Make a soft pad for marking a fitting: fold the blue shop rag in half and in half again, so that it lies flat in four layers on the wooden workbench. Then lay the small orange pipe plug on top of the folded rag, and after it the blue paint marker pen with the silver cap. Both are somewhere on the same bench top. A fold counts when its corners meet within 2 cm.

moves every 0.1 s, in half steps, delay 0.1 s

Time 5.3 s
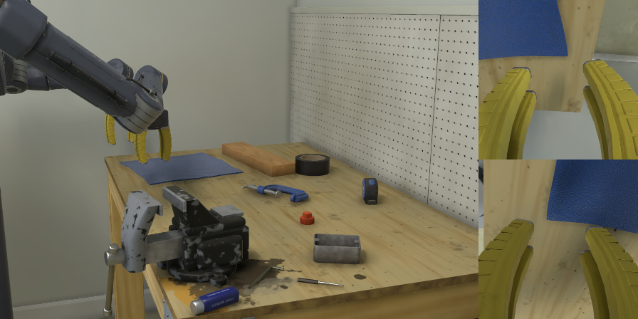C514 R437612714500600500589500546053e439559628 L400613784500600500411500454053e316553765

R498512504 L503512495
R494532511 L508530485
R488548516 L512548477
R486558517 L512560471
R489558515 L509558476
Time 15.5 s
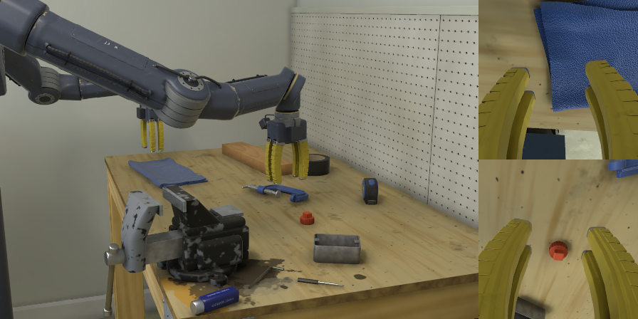C514 R536607636502600501588498547057e472546577 L428617777500600500547500412057e344560756

R557510419
R547508432
R534506451
R519502476
R506502492
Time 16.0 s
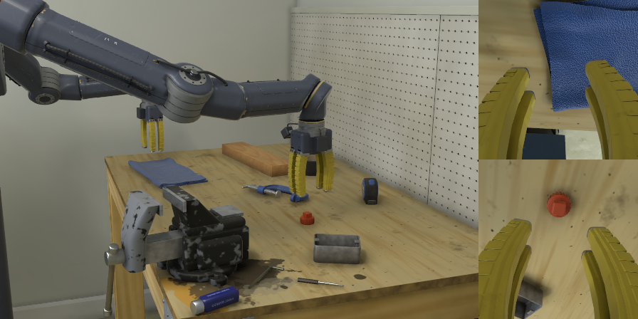C514 R548610618502600501588498547057e474542572 L428617778500600500547500412057e345560756

hold
hold
R495518510 L500524500
R490538519 L500546500
R488556523 L499554498
R492560521 L500546500
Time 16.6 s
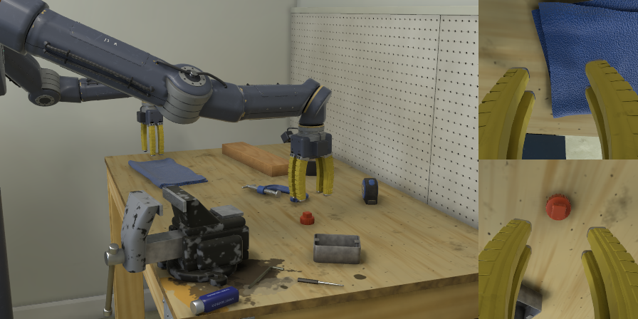C514 R547614620502600501588498547057e473543574 L428622778500600500547500412057e345562755

R495558512 L500534500
R498550504 L500522500499500498482
R500540500 L500512497
R500528500500500497460 L503508495500500500462
R500514503502500499460 L503508492
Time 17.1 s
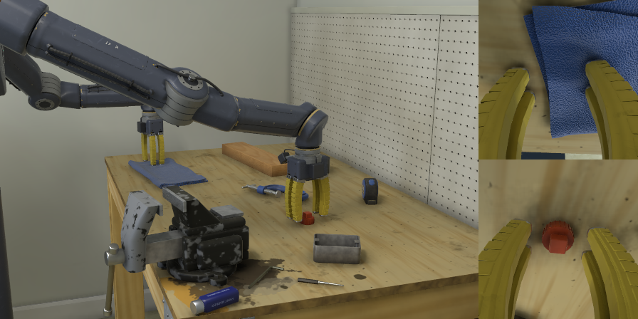C514 R546628622502600501588498547057e471545583 L428629777501600499547499412057e346564752

R502504499500500500460 L502508490501500502460
L503510492501500502460
R500500500500500500462 L500510494503500503490
L500510494504500502490
L499510496503500500492
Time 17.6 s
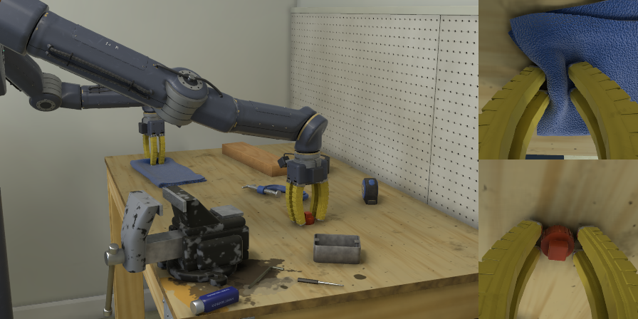C514 R546630622502600501588497547030e471546584 L430630775500600499546499411015e347565752

L499508496500500500491
L499510496498500501490
L499510496500500503490
L496508501503500503491
L497508500501500502493
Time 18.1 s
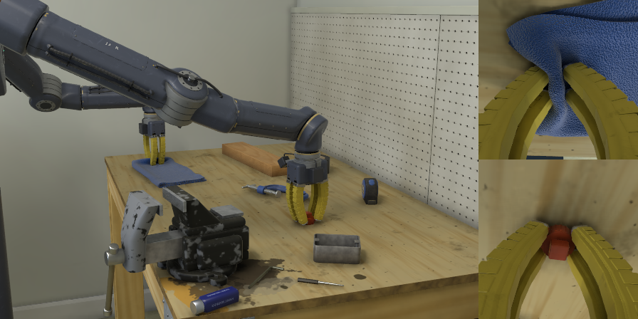C514 R546630622502600501588497547022e471546584 L430630774501600499546499411014e347565751

R501498502 L499504496501500502490
R500480500 L502484490501500502490e500502497
R500458500 L505460485503500503494
R500452500 L513438470504500502493
R500460500 L521430460505498503493
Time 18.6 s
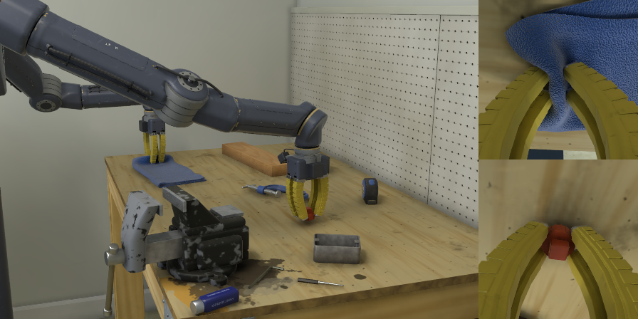C514 R546625622503600501588497547022e471546580 L431626773500600500546501411013e347565751

R498478501 L529434451507498505494
R500492500 L534444441507500505500
L536460434508498506500
L538480427508498506500
L539504426508498506500e550510467
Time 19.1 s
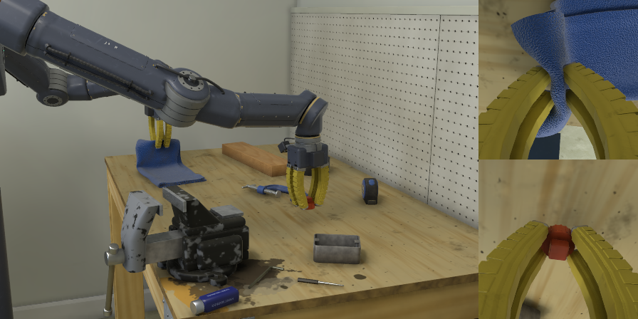C514 R546620622502600501588497547022e472545578 L438611759497600507548508412008e354561752

L537526430510498505500
L534542433510500505500
L533546437507500505500
L528540449505498503500
L520530462504498502500
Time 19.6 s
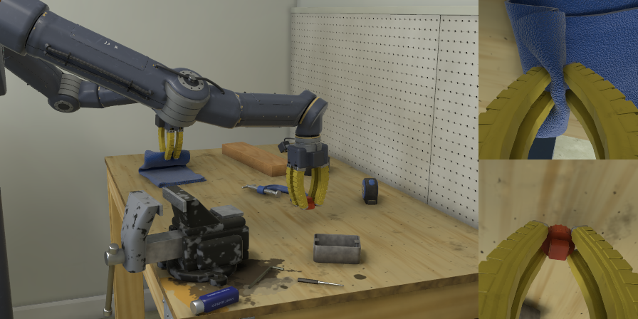C514 R546620622502600501588497547022e472545578 L447617740492598515548517414008e367565741

L511516480503500500500
hold
L500500500
hold
hold
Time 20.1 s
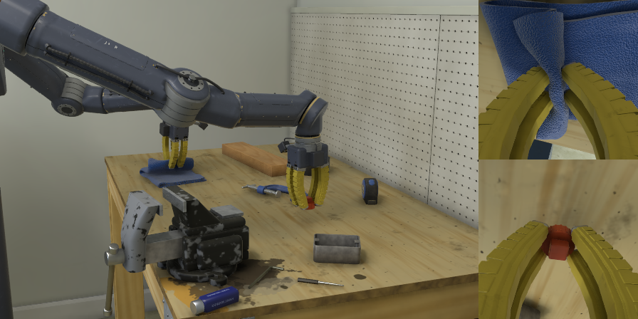C514 R546620622502600501588497547022e472545578 L450622735491598518548520415008e370567736

L508502488501500502500
L515504474504500502500
L519506464504500502500
L516506467504500502500
L516506470504500502500
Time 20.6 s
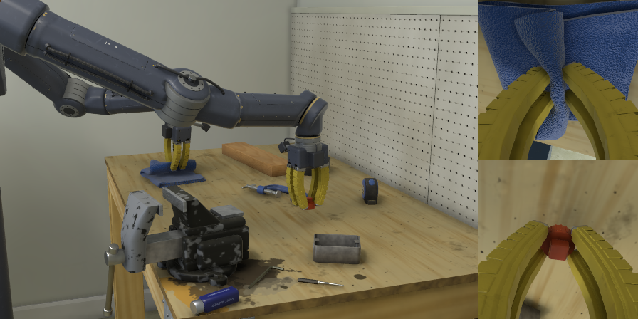C514 R546620622502600501588497547022e472545578 L453622730490598519548522415008e374567733

L515506471504500502534
L508504482
hold
hold
hold
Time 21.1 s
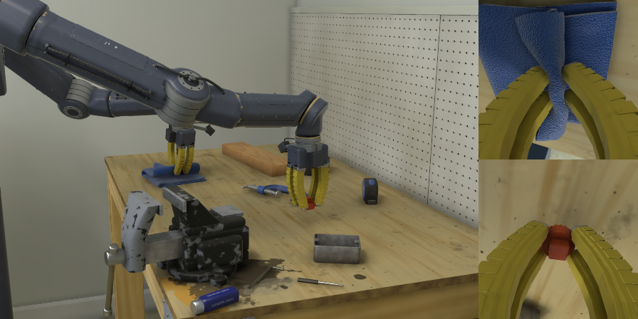C514 R546620622502600501588497547022e472545578 L456624725489597522548525416015e378567729

hold
hold
hold
L502500496
L511498480496500498500
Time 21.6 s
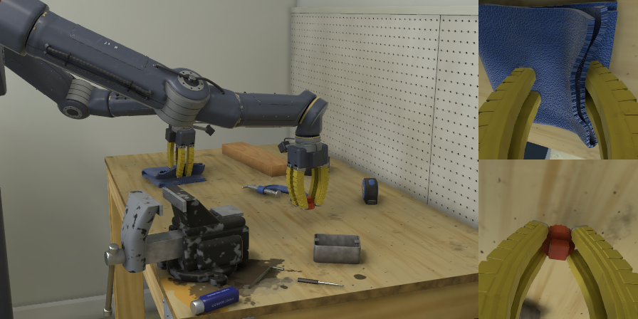C514 R546620622502600501588497547022e472545578 L455624725489597522548524416043e378567729

L521492463492500497500
L524470458489500494500
L521448463489500494500
L515442474490500495500
L510450484492500497500e507488508
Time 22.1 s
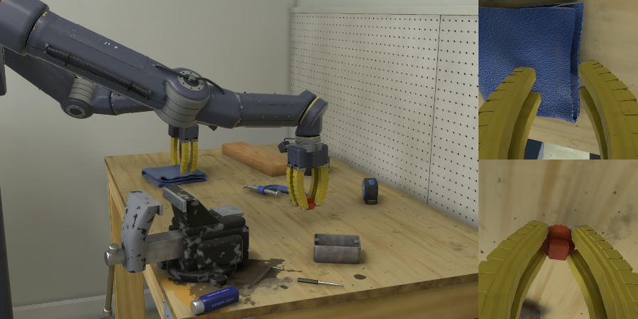C514 R546620622502600501588497547022e472545578 L460618716492599515548517414043e381566727

L502470493
hold
L500500500
hold
hold
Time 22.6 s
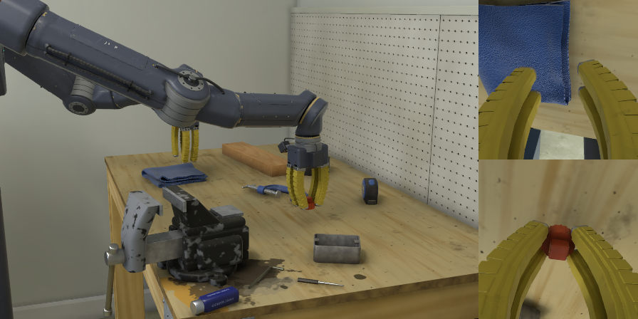C514 R546620622502600501588497547022e472545578 L461611714494599511549513414043e382564728

Re505492496
hold
Re508486493
R495500507 L497498505
R477498523 L482494521499500498500
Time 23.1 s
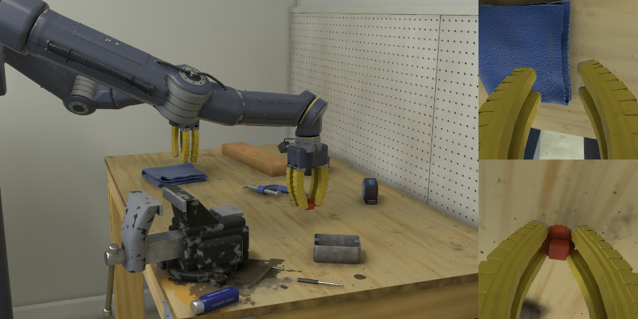C514 R546620622503600501588497547022e473544577 L461611714494599511549513414043e382564728

R456500544 L463488543
R439498564 L446484560496500498500
R431496576 L439480570e432498559
R425494581 L433480575496500498500e428496558
R425492581501500502500 L433480575496500498500e428490558
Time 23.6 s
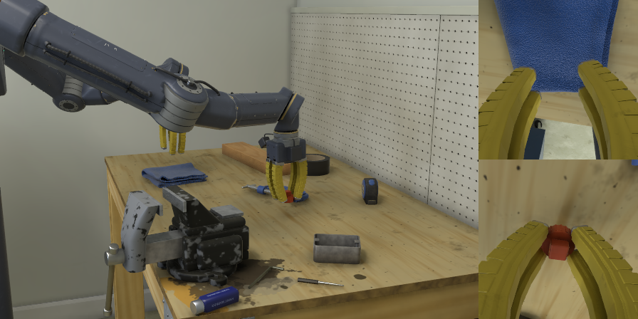C514 R532619637503600501588497547022e471548575 L449606728496599509549510413043e370564740

R424494580 L434480576494500500500e428486555
R425492579 L434478576e429484549
R425490579 L434478576496500498500e429482546
R425488579501500502500 L433480575496500498500e426482543
R427488580 L434478576e429480538
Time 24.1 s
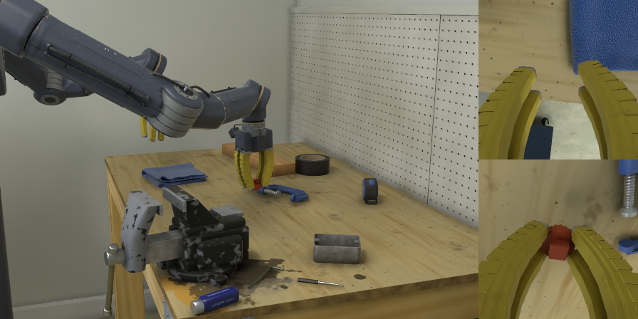C514 R512617659503600502588497547022e467552582 L431601749498600505549506413043e350560754

R428488579 L435478575497500500500e431478534
R427490580 L435480575496500498500e431478531
R425492579 L433478575496500498500e431478528
R424494580 L434478573496500498500e433476524
R424496580501500502500 L439480570e441476520
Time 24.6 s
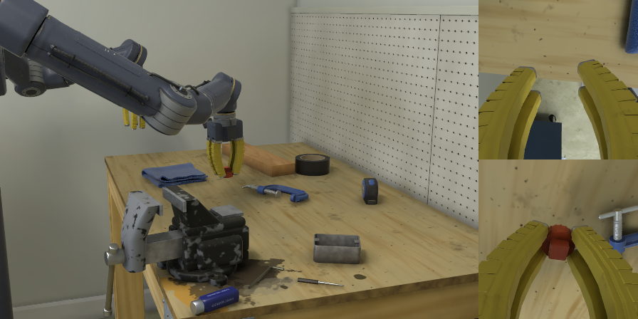C514 R492614681502600502588497547022e463553596 L413595769499600502549502413043e331555763

R425500581 L451486556497500500500e455482515
R427502580 L466490537e468488509
R425504579 L483496520
R425504579502500499500
R425504579
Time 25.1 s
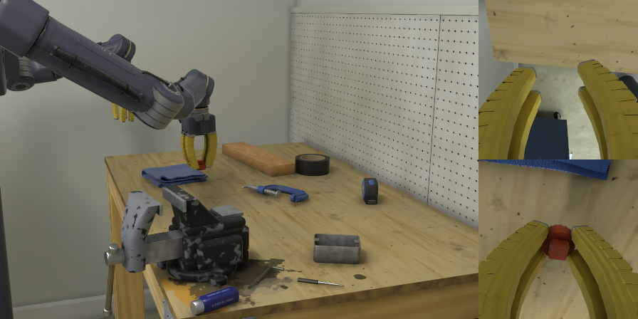C514 R472614702502600503588497547022e454554615 L404592780500600500549500413043e320551767

R425504579503500500500e456486571
R424504580e455478574
R427504580
R427504580
R433510572
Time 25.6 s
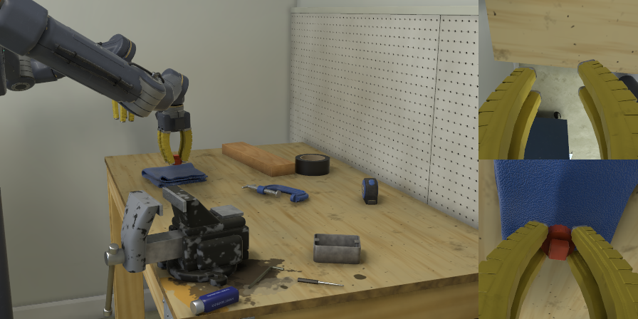C514 R452615724501600504588497547022e441550635 L404592780500600500549500413043e321550767

R454526548
R477540523
R492540507
R497530503e494500505
R501514502
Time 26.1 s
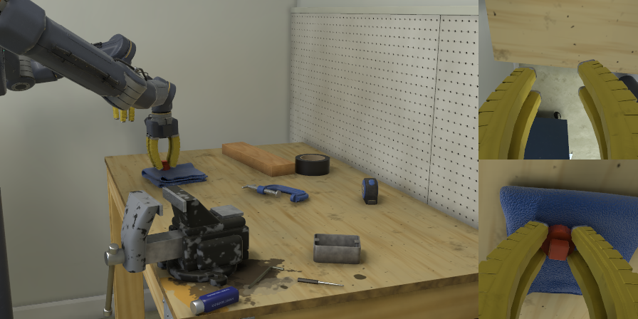C514 R443623733502600504588497547022e428547648 L404592780500600500549500413043e321550767

hold
hold
R500500497500500500523
hold
R500502500
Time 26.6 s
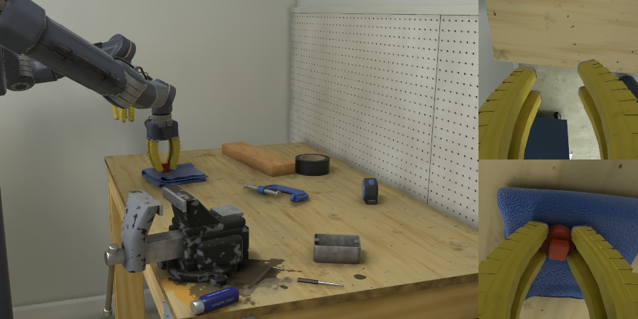C514 R443624733502600504588496547022e428547648 L404592780500600500549500413043e321551767

hold
hold
hold
hold
R500482500
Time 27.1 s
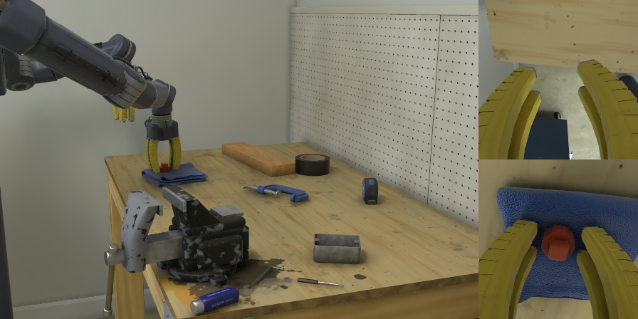C514 R443625733502600504588497547045e428547648 L404592780500600500549500413043e321551767

R500454500500500500509
R504432489500502500500
R505422475500504500500
R513434448500510500500
R520456419498516501500
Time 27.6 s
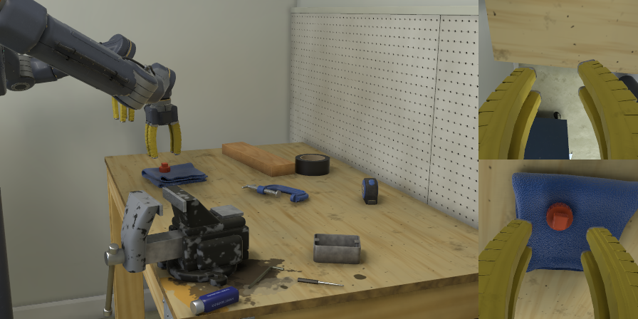C514 R444610730503600505589495545055e436546642 L404592780500600500549500413043e321551767

R522472398498520504500e579518405
R523476392498522504500
R524478394497522503500
R524478394497522503500
R524476394498522504500
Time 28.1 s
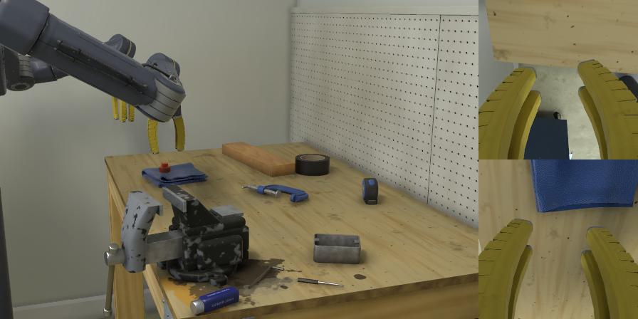C514 R449602703503600505596496527055e455550617 L404592780500600500549500413043e320551767

R523476392498520504500e552490404
R523478395497520503500e545486405
R523478395497522503500e542482405
R524478394497522503500e539476402
R523478392497522503500e532474400
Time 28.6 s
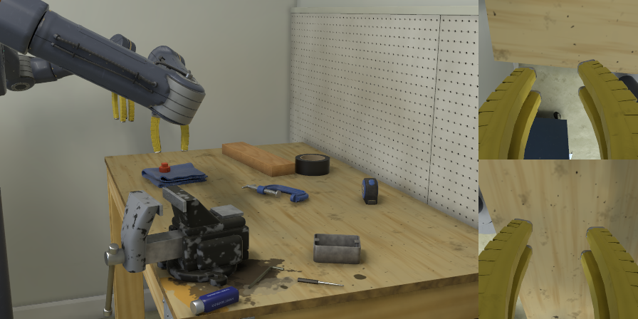C514 R455595675502600504600497508055e468547591 L404592780500600500549500413043e320551767

R521478394497522503500e528472398
R524476394497522503500e522470398
R524476394498522504500e517470395
R524476394498522504500e511468394
R524478394498520501500e506468394
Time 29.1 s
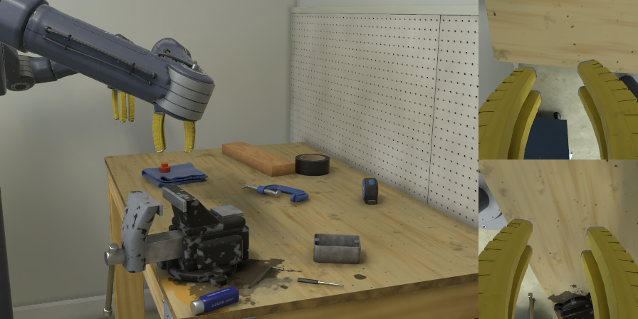C514 R461589646501600504599499488055e475541563 L404592780500600500549500413043e320551767

R523478395498520501500e499466395
R523476395497522503500e492466393
R524476394497522503500
R523476395498522501500
R523476395498520501500
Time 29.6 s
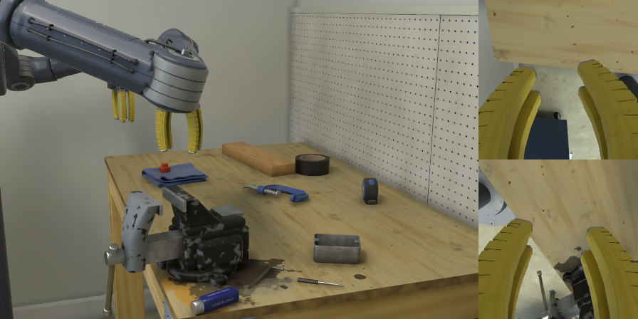C514 R467582618501600502595500469055e473532534 L404592780500600500549500413043e320551767

R523478395498520501500
R523480395498522501500
R523484395498522501500e451466402
R524486394498520501500
R523490392498520501500
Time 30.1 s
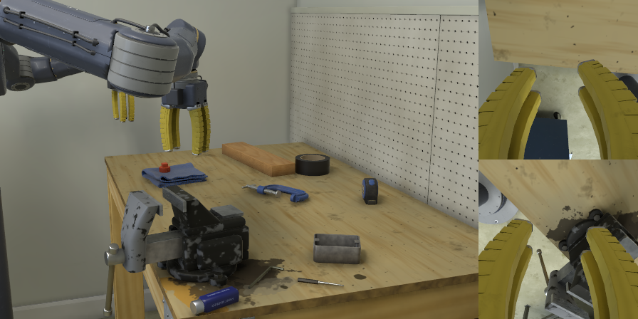C514 R473577589501600502587500451055e463521505 L404592780500600500549500413043e320551767

R523492392498522501500
R524496394498522501500
R524498394498522501500
R524498394499522498500
R523500392499522498500
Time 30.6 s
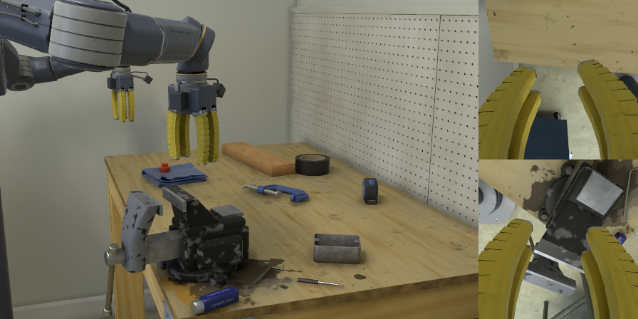C514 R479575561500600501575501434055e446508483 L404592780500600500549500413043e320551767

R523500392500520500500
R523500392498520501500
R523504392498522501500
R521508394500522500500
R522520398499520498500
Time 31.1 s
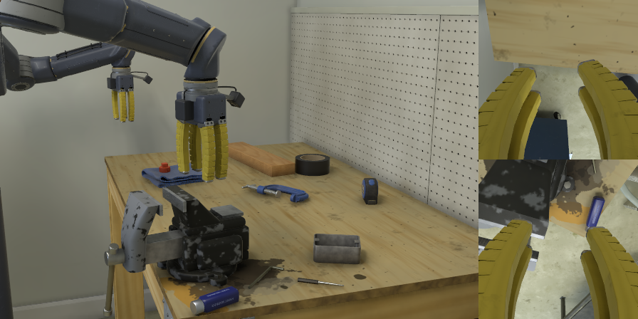C514 R485576531500600501561501421055e430494471 L404592780500600500549500413043e320551767

R522538404499520498500
R517562419497516500500 L500500500
R513582436497512500500
R509596458500508500500
R506602473500506500500
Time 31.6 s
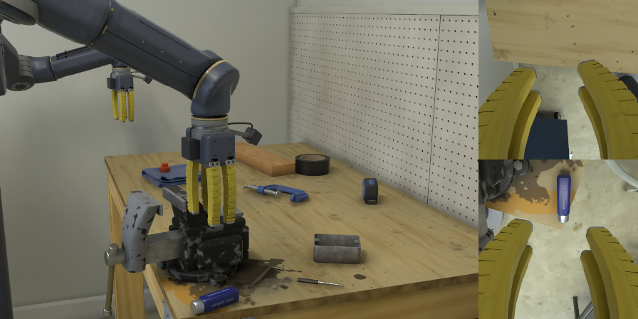C514 R489591510499600500548501412055e426490468 L404592780500600500549500413043e320550767

R504592486499504498500
R502572493
R499544496
hold
R500502500
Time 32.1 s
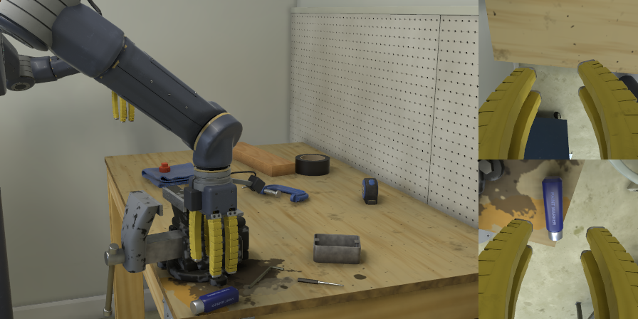C514 R490610506500600500546500411055e431498471 L404592780500600500549500413043e320550767

hold
hold
R504512507500496500500
R508530515500486500500
R511548519500480500500
R513560521500480500500
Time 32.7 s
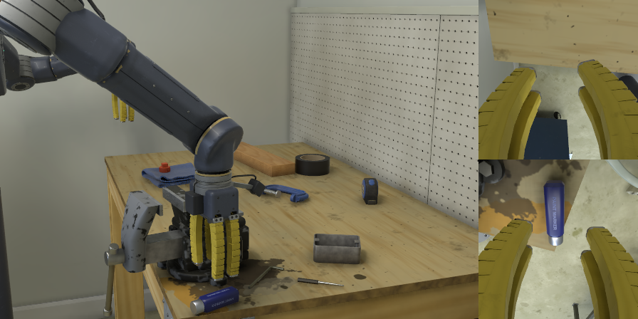C514 R491613508500600500550500413055e433501472 L404592780500600500549500413043e320550767

R510560515500486500500
R504554507
R500544500
R500534500
R500518500
